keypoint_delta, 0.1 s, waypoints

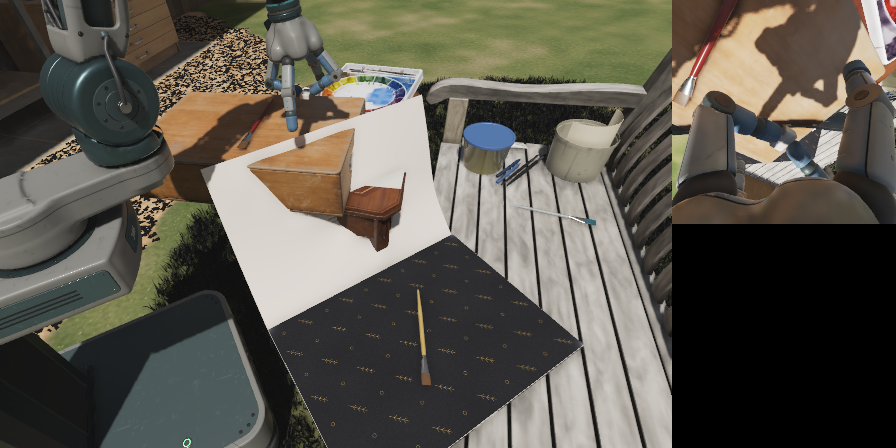R -78 347 734, 14 99 -4, 96 -15 -24, 15, tips 0 -16 128, 102 0 153, 0 17 128, -102 0 153. Camera 705, -4 69 72, 100 6 0

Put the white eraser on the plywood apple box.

R490542512513499498487503505t500502499i500500500m500496497r500500500
